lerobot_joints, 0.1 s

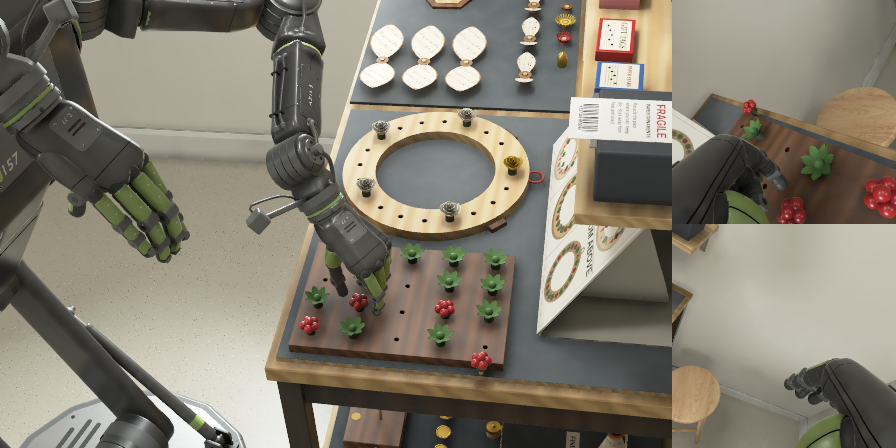R joints 105 45 -51 103 -101 115 -130, 446 -229 499, 0 0 -100, 100 0 0, 96, tips 15 -12 123, 21 106 124, 4 106 125, -13 107 122, -28 104 102. L joints 65 44 -92 107 32 -56 64, 495 129 47, 2 -1 -100, -96 27 -2, 31, tips 15 -15 125, 16 -79 125, 7 -43 74, -10 -40 66, -21 -39 59. Torso joints 453. Base. Camera 1036 -837 1217, -37 63 -68, 90 43 -9
{"right_j1.pos": 105.4, "right_j2.pos": 45.5, "right_j3.pos": -51.2, "right_j4.pos": 102.7, "right_j5.pos": -100.7, "right_j6.pos": 115.2, "right_j7.pos": -130.3, "right_grip.pos": 100, "right_thumb_x.pos": 15.0, "right_thumb_y.pos": -12.0, "right_thumb_z.pos": 123.1, "right_index_x.pos": 21.1, "right_index_y.pos": 105.6, "right_index_z.pos": 124.2, "right_middle_x.pos": 4.0, "right_middle_y.pos": 106.2, "right_middle_z.pos": 125.3, "right_ring_x.pos": -12.5, "right_ring_y.pos": 106.7, "right_ring_z.pos": 121.6, "right_little_x.pos": -28.1, "right_little_y.pos": 104.4, "right_little_z.pos": 102.2, "left_j1.pos": 65.3, "left_j2.pos": 44.2, "left_j3.pos": -91.5, "left_j4.pos": 107.3, "left_j5.pos": 32.3, "left_j6.pos": -56.1, "left_j7.pos": 64.2, "left_grip.pos": 32, "left_thumb_x.pos": 15.2, "left_thumb_y.pos": -15.2, "left_thumb_z.pos": 124.6, "left_index_x.pos": 15.6, "left_index_y.pos": -78.5, "left_index_z.pos": 125.2, "left_middle_x.pos": 6.5, "left_middle_y.pos": -43.4, "left_middle_z.pos": 73.7, "left_ring_x.pos": -9.9, "left_ring_y.pos": -40.2, "left_ring_z.pos": 65.6, "left_little_x.pos": -21.2, "left_little_y.pos": -39.3, "left_little_z.pos": 59.2, "t1.pos": 453.3, "forward.pos": 0.0, "left.pos": 0.0, "turn_left.pos": 0.0}

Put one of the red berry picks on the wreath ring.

{"right_j1.pos": 105.4, "right_j2.pos": 45.5, "right_j3.pos": -51.2, "right_j4.pos": 102.7, "right_j5.pos": -100.7, "right_j6.pos": 115.2, "right_j7.pos": -130.3, "right_grip.pos": 100, "right_thumb_x.pos": 14.9, "right_thumb_y.pos": -11.9, "right_thumb_z.pos": 123.1, "right_index_x.pos": 21.1, "right_index_y.pos": 105.6, "right_index_z.pos": 124.3, "right_middle_x.pos": 3.9, "right_middle_y.pos": 106.2, "right_middle_z.pos": 125.3, "right_ring_x.pos": -12.6, "right_ring_y.pos": 106.7, "right_ring_z.pos": 121.6, "right_little_x.pos": -28.2, "right_little_y.pos": 104.3, "right_little_z.pos": 102.2, "left_j1.pos": 65.3, "left_j2.pos": 44.3, "left_j3.pos": -91.5, "left_j4.pos": 107.3, "left_j5.pos": 32.4, "left_j6.pos": -56.0, "left_j7.pos": 64.2, "left_grip.pos": 22, "left_thumb_x.pos": 15.3, "left_thumb_y.pos": -27.2, "left_thumb_z.pos": 124.6, "left_index_x.pos": 15.6, "left_index_y.pos": -67.5, "left_index_z.pos": 125.2, "left_middle_x.pos": 6.5, "left_middle_y.pos": -43.4, "left_middle_z.pos": 73.5, "left_ring_x.pos": -10.0, "left_ring_y.pos": -40.5, "left_ring_z.pos": 65.4, "left_little_x.pos": -21.3, "left_little_y.pos": -39.4, "left_little_z.pos": 59.0, "t1.pos": 453.3, "forward.pos": 0.1, "left.pos": 0.3, "turn_left.pos": 0.0}
